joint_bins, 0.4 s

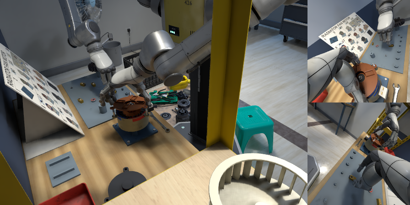R joints 110 61 -133 121 -38 7 126, 471 -95 45, 0 -1 -100, 23 97 -1, 16, tips 15 28 134, 16 73 136, 7 47 80, -11 43 72. L joints 109 71 -127 112 -40 13 147, 561 137 111, -3 -13 -99, -61 79 -9, 103, tips 7 22 127, 25 -96 135, 7 -99 134, -12 -122 127. Torso joints 658. Base. Camera 930 704 553, -53 -63 -56, -72 69 -8

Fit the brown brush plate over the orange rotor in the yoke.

128 128 128 128 128 128 128 41 128 128 128 128 128 128 128 128 128 128 128 128 128 128 128 128 128 128 128 243 127 129 127 128 128 128 128 126 129 128 128 128 128 128 128 128
